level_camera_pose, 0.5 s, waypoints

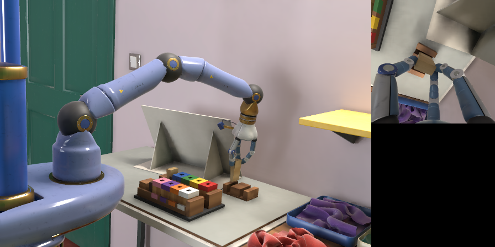R 224 439 1527, -9 99 13, 68 -4 73, 26, tips 0 -44 148, 7 7 148, -7 7 148. Base. Camera 574, 1 20 98, 100 -6 0
R556610632491599513568496573026t500500500i500500500m500500500 B500500500

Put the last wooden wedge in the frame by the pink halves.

R540598618492599512568497573012t500517497i497490496m503490496
